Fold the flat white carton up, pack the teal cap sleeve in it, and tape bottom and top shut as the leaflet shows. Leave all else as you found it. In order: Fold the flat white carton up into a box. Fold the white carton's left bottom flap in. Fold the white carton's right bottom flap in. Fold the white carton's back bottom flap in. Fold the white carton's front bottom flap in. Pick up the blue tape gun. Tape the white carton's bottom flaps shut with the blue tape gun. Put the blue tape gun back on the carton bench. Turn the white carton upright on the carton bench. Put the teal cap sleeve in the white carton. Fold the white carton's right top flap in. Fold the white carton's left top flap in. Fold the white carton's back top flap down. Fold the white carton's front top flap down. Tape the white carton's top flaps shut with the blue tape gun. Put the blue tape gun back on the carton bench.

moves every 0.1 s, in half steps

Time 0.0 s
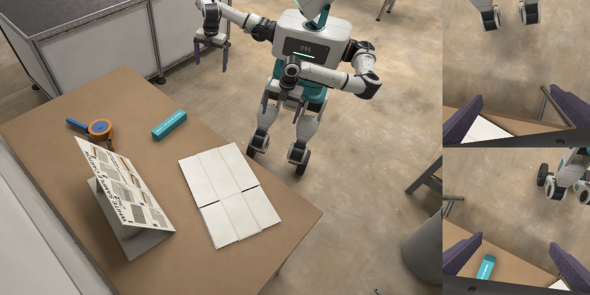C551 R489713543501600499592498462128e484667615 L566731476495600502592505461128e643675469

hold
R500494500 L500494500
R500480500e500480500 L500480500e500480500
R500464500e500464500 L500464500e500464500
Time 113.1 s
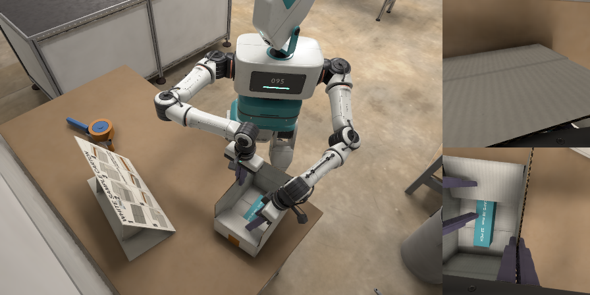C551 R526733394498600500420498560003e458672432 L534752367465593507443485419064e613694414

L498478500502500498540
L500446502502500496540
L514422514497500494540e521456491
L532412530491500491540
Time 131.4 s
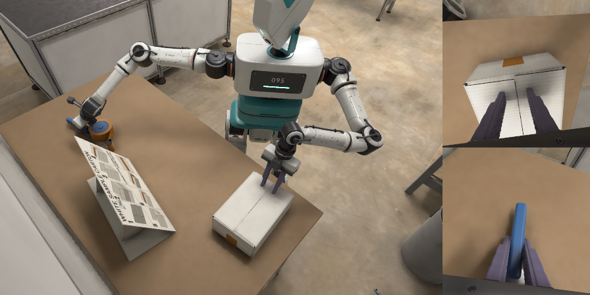C551 R333768488447580529546498589022e422676512 L547743393480596482578505437040e635695416

R504474497498498500500
R513448492496496501500e512494552
R535438482489490505500
R556440469481484510500
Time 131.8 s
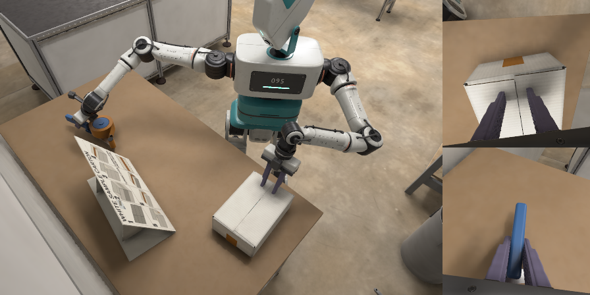C551 R337759486444579524541502591022e425674522 L547743393480596483578505437040e635695416

R576438459478476513500
R589434453480468514500e554480598
R593430449486464512500e557484588
R591428449495462511500
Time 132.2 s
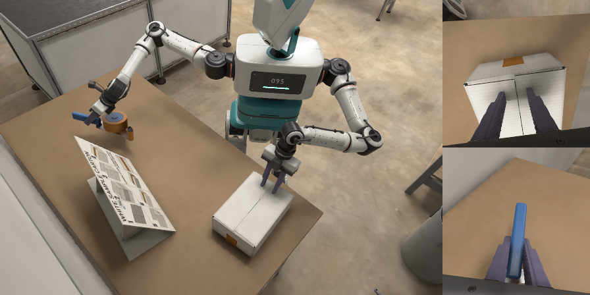C551 R354746478433574502523518596022e436669544 L547743393480596482578505437040e634695416

R587426447505460507500
R585426446514458502500
R586432442521458497500
R586438440525458495500
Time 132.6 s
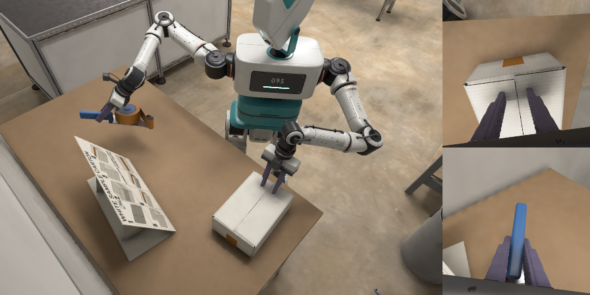C551 R376728465432572483487511599022e443662550 L547743393480596482578505437040e634695416

R587448436526456489500
R587458434524456483500e481486471
R590468429523456479500
R590472425521456476500
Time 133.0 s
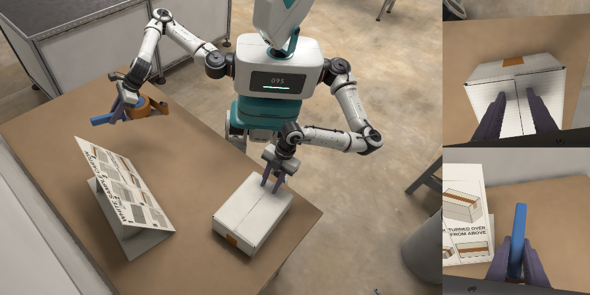C551 R394719454443579478460497592022e440658545 L547743393480596482578505437040e635695416

R591476421517454474500
R593478417512454471500
R598482412508456471500
R600484408504456470500e452536419
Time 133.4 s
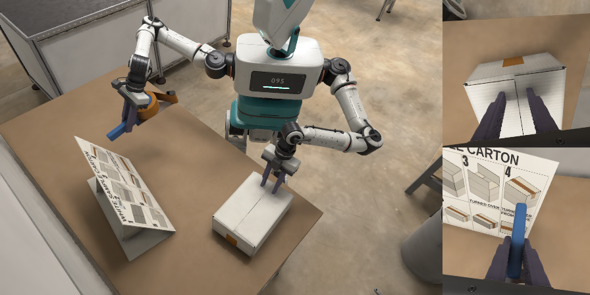C551 R418713436471591471429499570022e430660531 L547743393480596482578505437040e635695416

R602484408498456471500e458542416
R602482408492458471500
R598476408487460472500
R594472407483462474500
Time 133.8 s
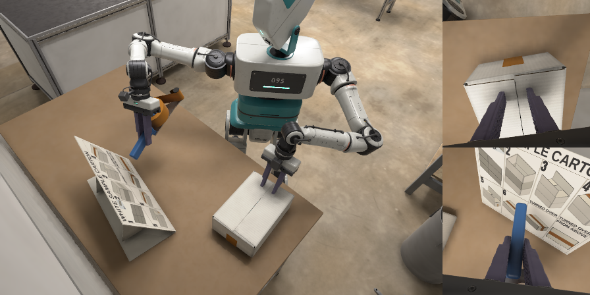C551 R441708417501592461412519543022e423668514 L547743393480596482578505437040e635695416

R594472407479464473500
R594474407477464475500
R594474413475464477500
R586476424474470479500
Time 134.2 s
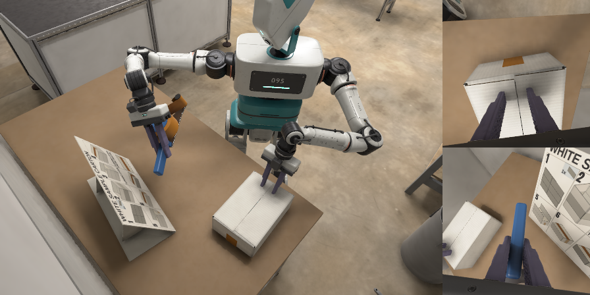C551 R462701398530581450410541512022e421674499 L547743393480596483578505437040e635695416

R552484454484482486500
R516494484
hold
hold
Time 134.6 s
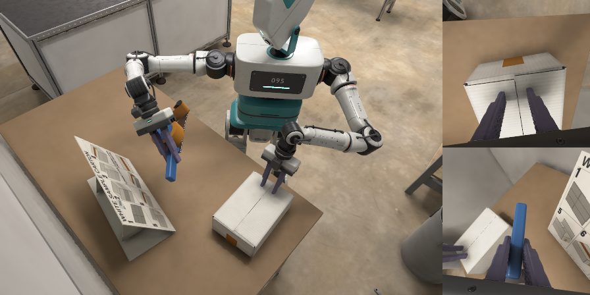C551 R469699393540575447412547501022e421676496 L547743393480596482578505437040e635695416

hold
hold
R498502502
R500502502504500501500
R500500502
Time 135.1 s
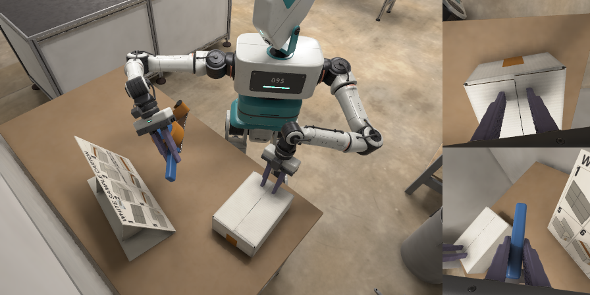C551 R469699393540575447412547501022e421675496 L547743393480596482578505437040e635695416

hold
hold
R532484468485488492500
R567468436468476482500
